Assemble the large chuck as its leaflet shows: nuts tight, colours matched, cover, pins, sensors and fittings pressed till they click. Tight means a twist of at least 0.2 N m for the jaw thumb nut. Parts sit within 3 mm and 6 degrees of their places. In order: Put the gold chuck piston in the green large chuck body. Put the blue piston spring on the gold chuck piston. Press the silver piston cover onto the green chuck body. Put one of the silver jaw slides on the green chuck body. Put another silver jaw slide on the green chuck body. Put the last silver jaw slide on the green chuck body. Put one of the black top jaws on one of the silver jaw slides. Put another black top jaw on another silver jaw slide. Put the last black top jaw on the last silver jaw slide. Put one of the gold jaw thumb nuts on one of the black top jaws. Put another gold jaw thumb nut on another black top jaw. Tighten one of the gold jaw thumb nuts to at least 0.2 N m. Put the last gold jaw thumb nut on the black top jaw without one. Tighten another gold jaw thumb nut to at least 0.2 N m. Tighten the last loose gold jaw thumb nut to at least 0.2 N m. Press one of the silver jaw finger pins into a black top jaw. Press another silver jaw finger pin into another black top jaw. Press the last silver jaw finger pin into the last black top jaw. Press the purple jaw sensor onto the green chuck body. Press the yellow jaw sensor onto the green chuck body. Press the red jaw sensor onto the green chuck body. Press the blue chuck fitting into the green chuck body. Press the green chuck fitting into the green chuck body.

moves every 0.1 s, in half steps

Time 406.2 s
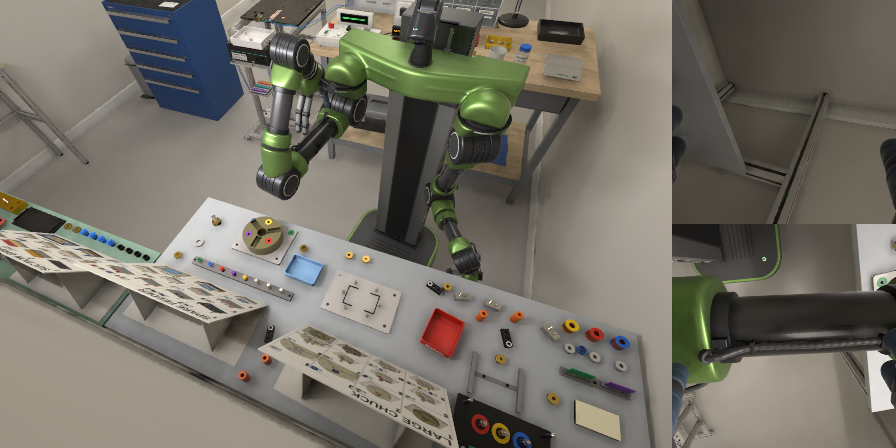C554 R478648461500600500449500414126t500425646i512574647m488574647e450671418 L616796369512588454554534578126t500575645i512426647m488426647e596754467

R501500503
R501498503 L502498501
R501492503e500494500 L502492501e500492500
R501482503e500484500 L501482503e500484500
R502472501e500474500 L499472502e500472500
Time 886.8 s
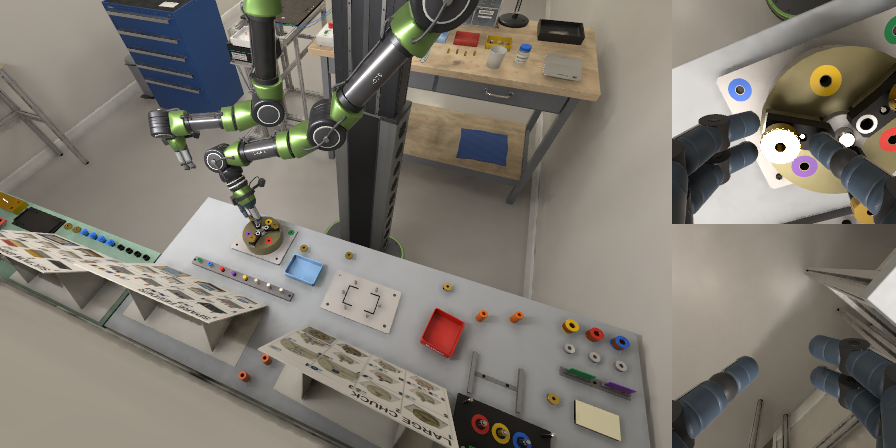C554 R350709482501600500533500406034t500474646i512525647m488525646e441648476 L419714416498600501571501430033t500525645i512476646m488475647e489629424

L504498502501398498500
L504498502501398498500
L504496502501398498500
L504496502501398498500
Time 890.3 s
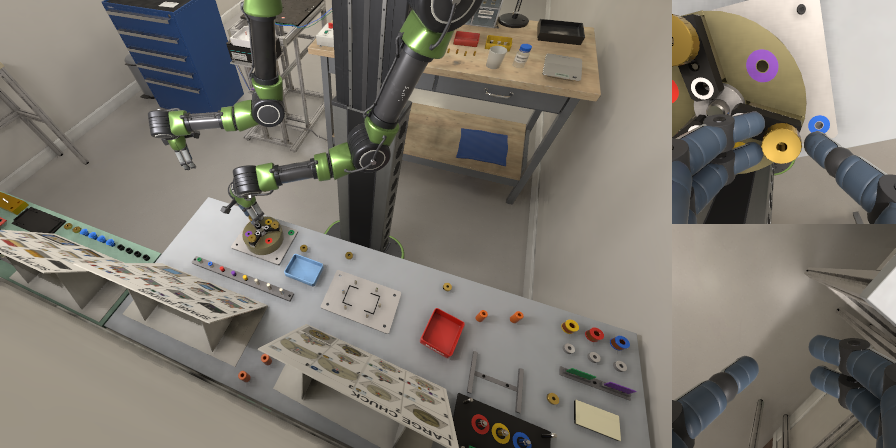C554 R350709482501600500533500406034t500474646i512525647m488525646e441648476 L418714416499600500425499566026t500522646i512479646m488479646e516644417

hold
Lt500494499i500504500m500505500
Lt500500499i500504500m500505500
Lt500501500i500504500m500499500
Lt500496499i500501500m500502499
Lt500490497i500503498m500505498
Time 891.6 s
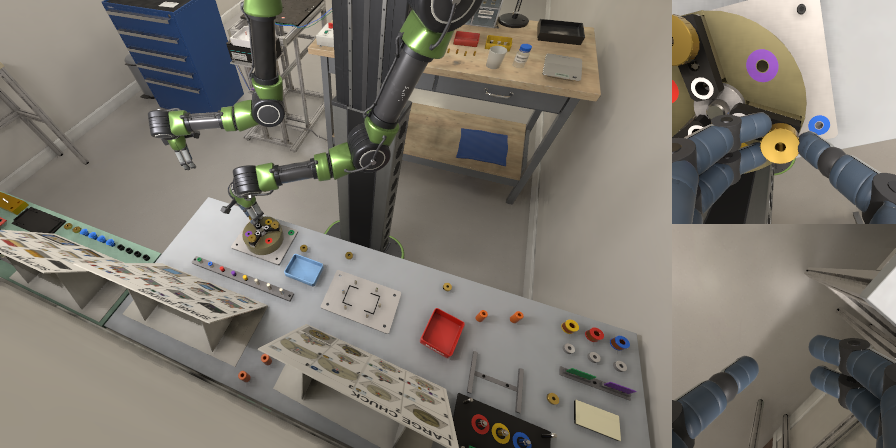C554 R350709482501600500533500406034t500474646i512525647m488525646e441648476 L418714416500600500425499566017t500517645i512483646m488483647e516644417

L504498502500532500500
L504498502500544500500
L502498501500550500500
L502498501500552500500
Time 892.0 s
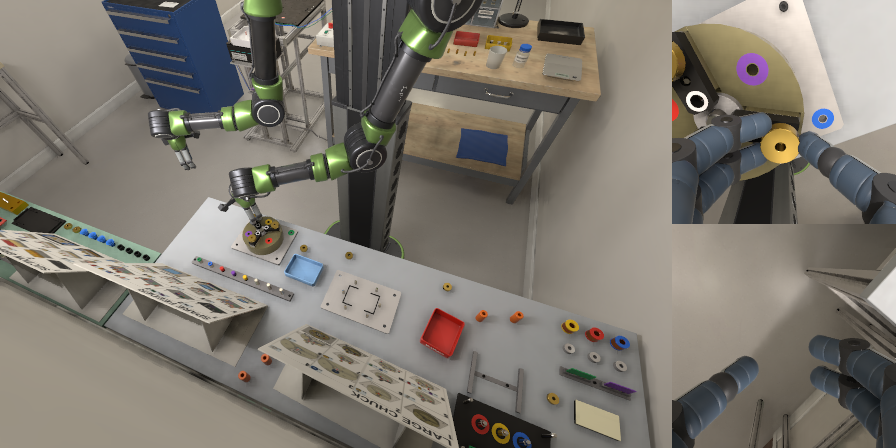C554 R350709482501600500533500406034t500474646i512525647m488525646e441648476 L418714417500600500440500580017t500517645i512483646m488483647e513643416

L504498502500552500500
L504498502500550500500
L504498502500550500500
L504498502500550500500
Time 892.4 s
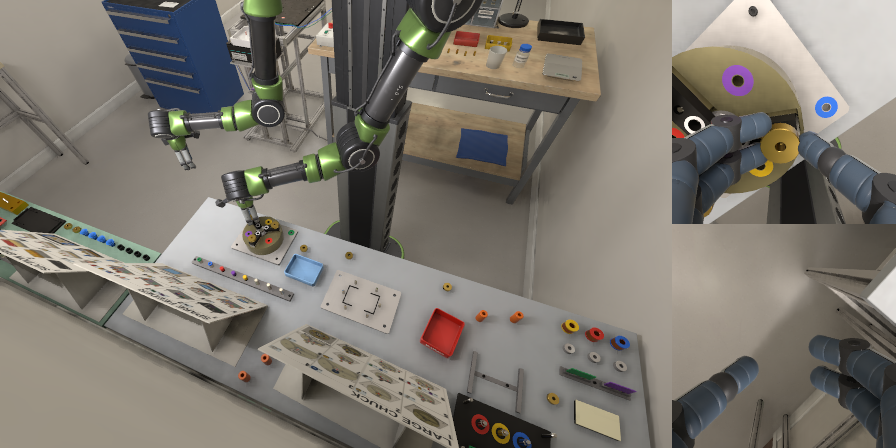C554 R350709482501600500533500406034t500474646i512525647m488525646e441648476 L418714417500600500466500594017t500517645i512483646m488483647e508640415

L504498502500552500500
L504498502500552500500
L504498502500552500500
L504496502500550500500
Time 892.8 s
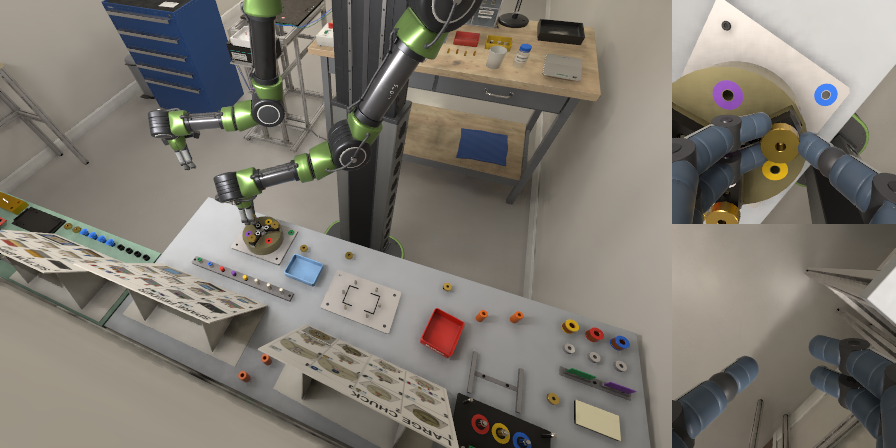C554 R350709482501600500533500406034t500474646i512525647m488525646e441648476 L419714417499600500495500600017t500517645i512483646m488483647e503638414

L504496502500550500500
L504498502500550500500
L504498502500552500500
L504498502500552500500
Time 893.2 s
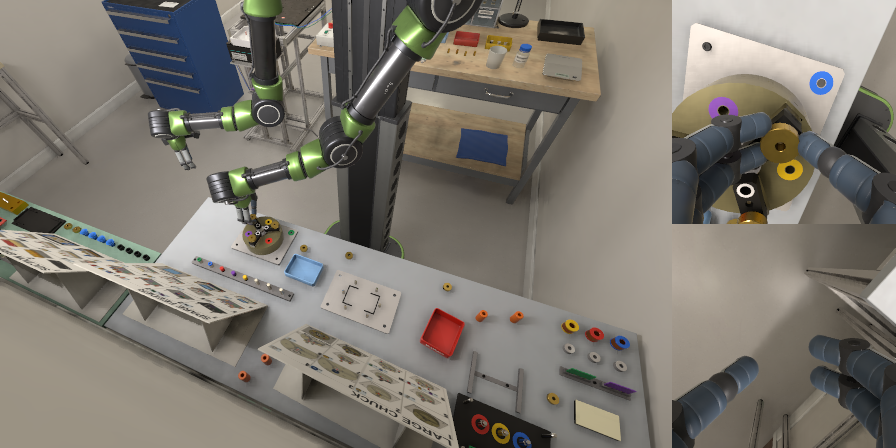C554 R350709482501600500533500406034t500474646i512525647m488525646e441648476 L419714417499600500524500597017t500517645i512483646m488483647e497634413

L504496502500552500500
L504498502500550500500
L504498502500550500500
L504498500500550500500
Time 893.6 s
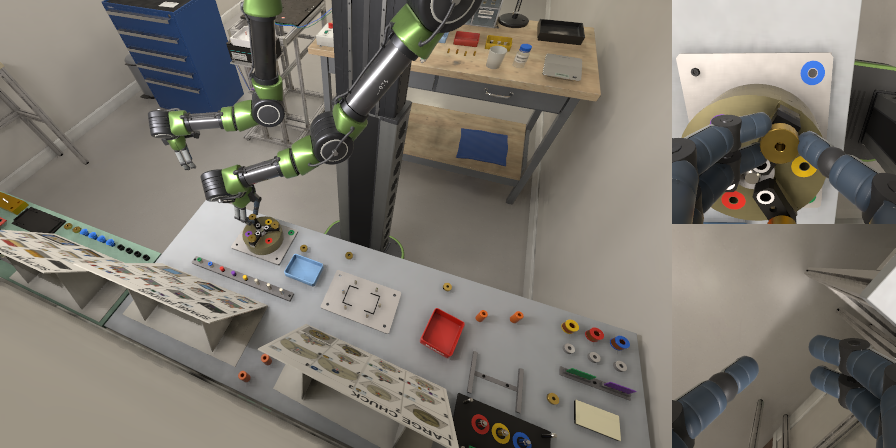C554 R350709482501600500533500406034t500474646i512525647m488525646e441648476 L419714417499600500551500586017t500517645i512483646m488483647e492631413

L504498500500550500500
L504498500500552500500
L504498500498552499500
L504498500498552499500
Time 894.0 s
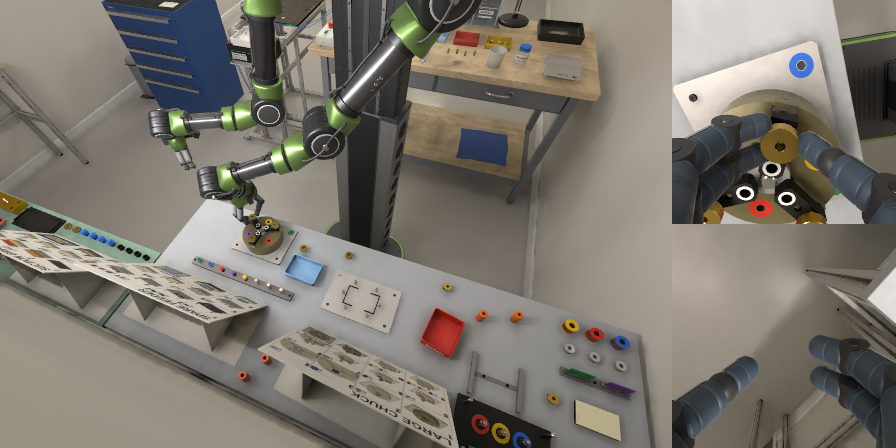C554 R350709482501600500533500406034t500474646i512525647m488525646e441648476 L419714417499600500574501567017t500517645i512483646m488483647e487627414

L504498500498550499500
L504498500500550500500
L504498500500550500500
L504498500500552500500
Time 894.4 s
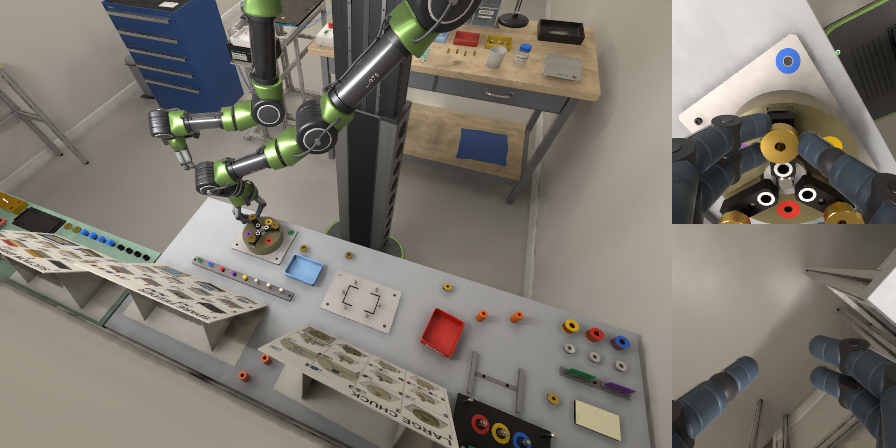C554 R350709482501600500533500406034t500474646i512525647m488525646e441648476 L419714417499600500590501543017t500517645i512483646m488483647e483624416

L504496500500552500500
L504496500500550500500m500508496
L504498500498550499500
L504498500498550499500
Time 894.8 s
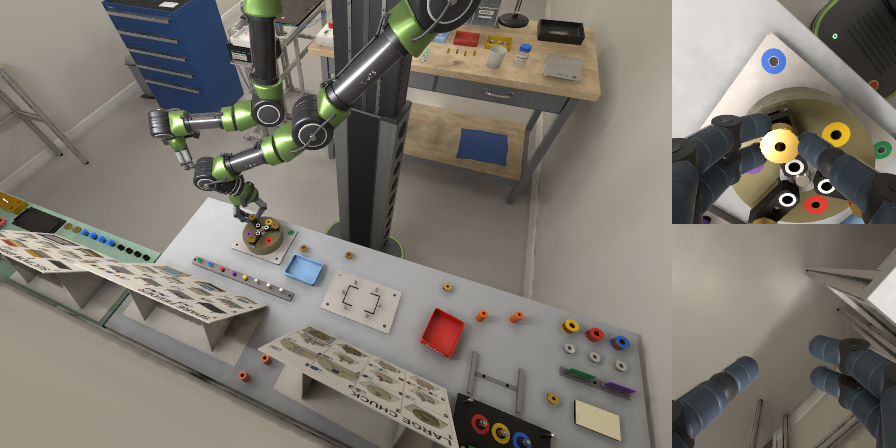C554 R350709482501600500533500406034t500474646i512525647m488525646e441648476 L419714417499600501599501515017t500517645i512483646m488483646e481622418

L503498499497552501500
L504496500499552502500
L504496500499552502500
L503496499500550500500
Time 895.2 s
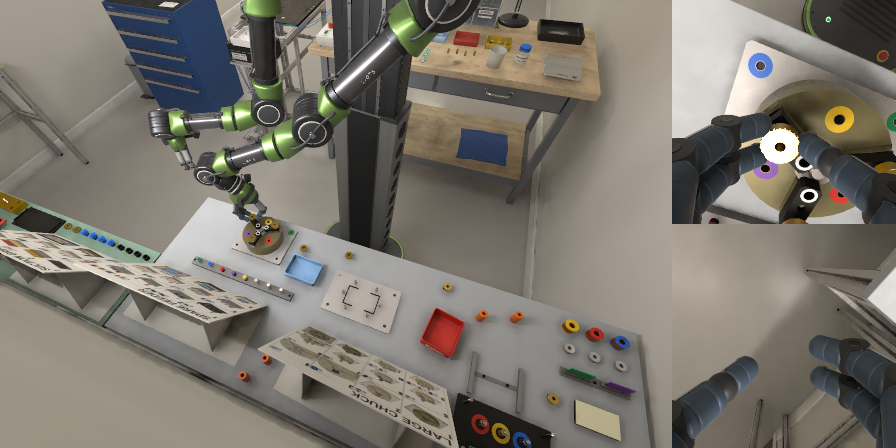C554 R350709482501600500533500406034t500474646i512525647m488525646e441648476 L419714417499600501599501485017t500517645i512483646m488483646e482623420

L503498499500550500500
L503498499500550500500
L502498501499550502500
L503498499497552501500
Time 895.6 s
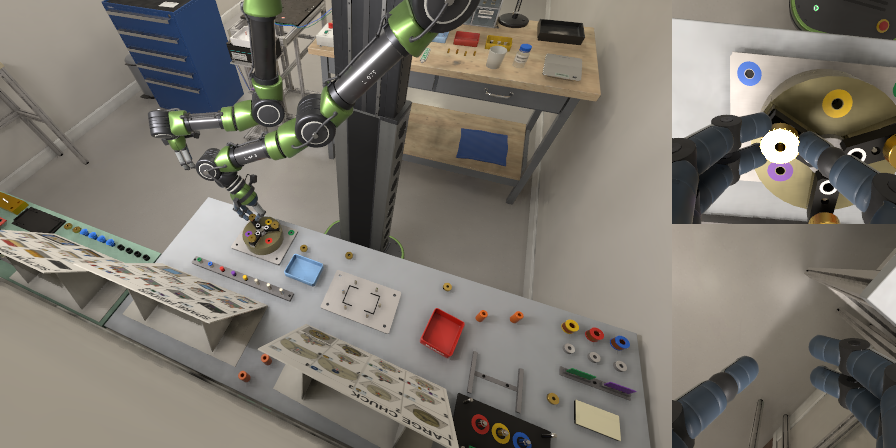C554 R350709482501600500533500406034t500474646i512525647m488525646e441648476 L419714416499600501591501458017t500517645i512483646m488483646e483624422

L503498499497552501500
L504496500497552501500
L504498502499550502500
L502498501500550500500
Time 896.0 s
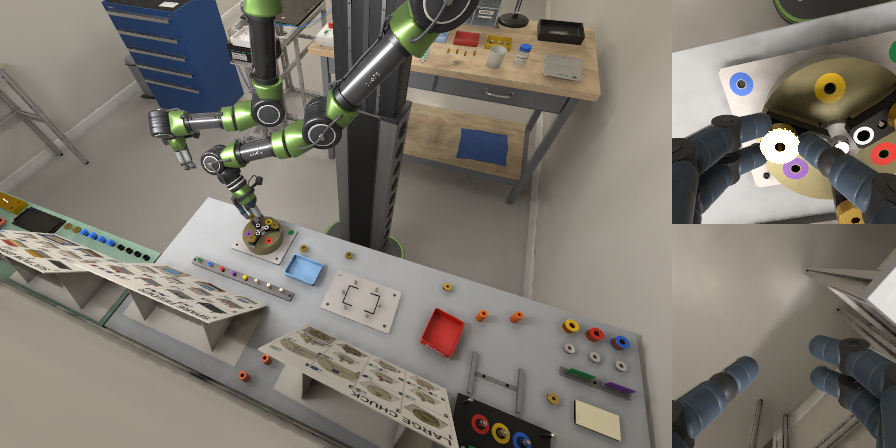C554 R350709482501600500533500406034t500474646i512525647m488525646e441648476 L419714416499600500574501433017t500517645i512483646m488483646e488628424

L502498501500550500500
L502498501500552500500
L502496501499552502500
L503496499499552502500
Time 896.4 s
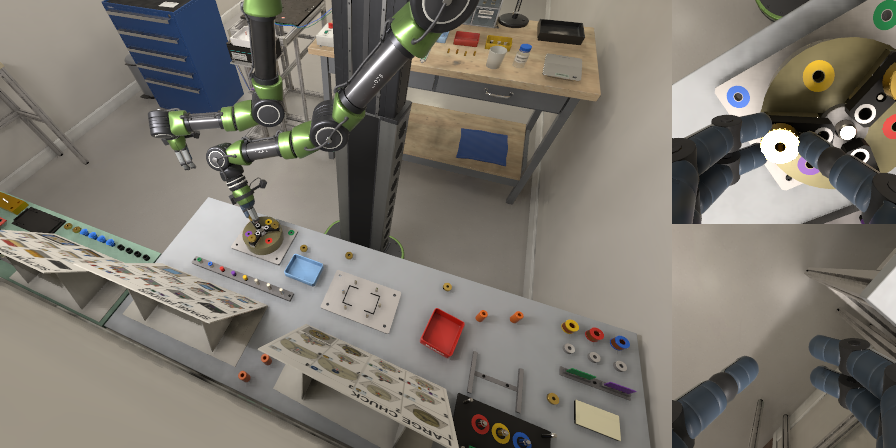C554 R350709482501600500533500406034t500474646i512525647m488525646e441648476 L419714416500600501552501414017t500517645i512483646m488483646e492632425

L503496499499550502500
L503498499499550502500
L502498501499550502500
L502498501499550502500
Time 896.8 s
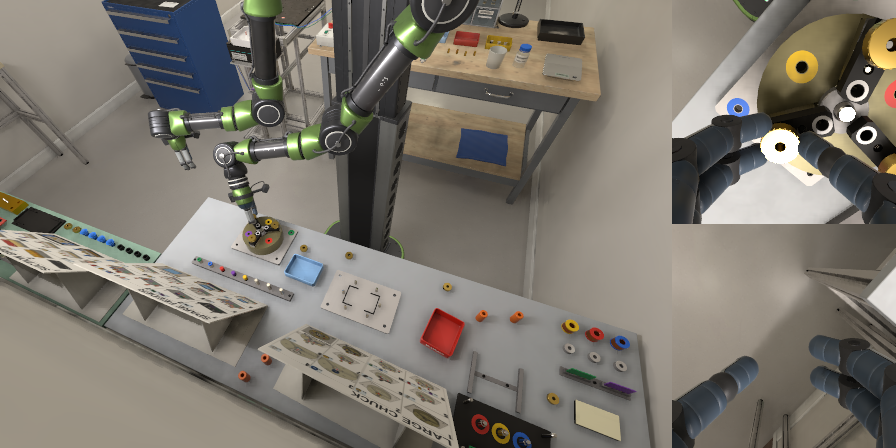C554 R350709482501600500533500406034t500474646i512525647m488525646e441648476 L419714416500600501525501403017t500517645i512483646m488483646e498635425

L502498501499552502500
L502498501499552502500
L502498501499552502500
L502496501499550502500
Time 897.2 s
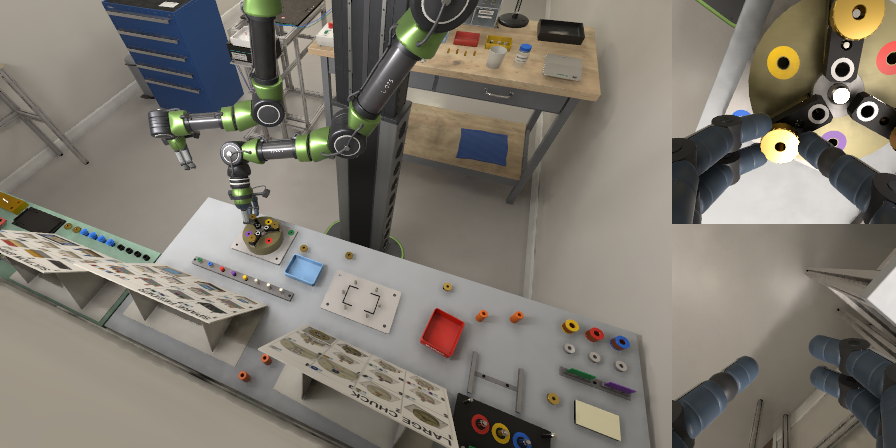C554 R350709482501600500533500406034t500474646i512525647m488525646e441648476 L419714416499600501495501400017t500517645i512483646m488483646e504638425

L502496501500550500500
L502496501500550500500
L502498501500552500500
L502498501499552502500
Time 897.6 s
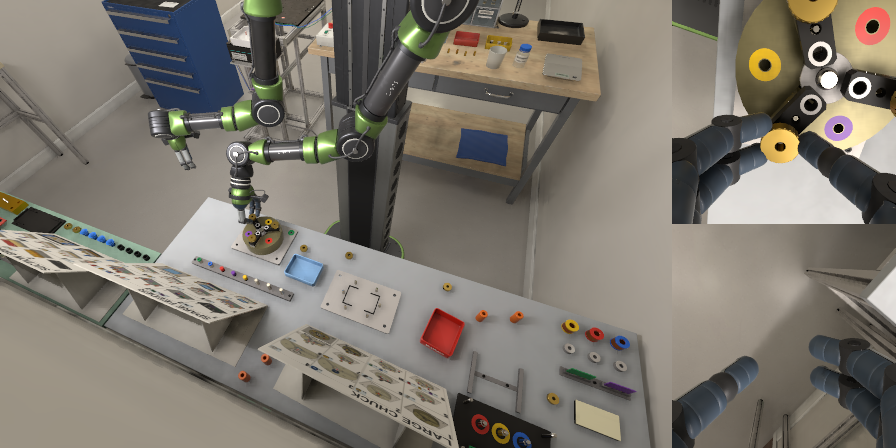C554 R350709482501600500533500406034t500474646i512525647m488525646e441648476 L419714416500600501467501406017t500517645i512483646m488483646e509641425

L502498501499552502500
L502498501499550502500
L502498501499550502500
L502498501499550502500
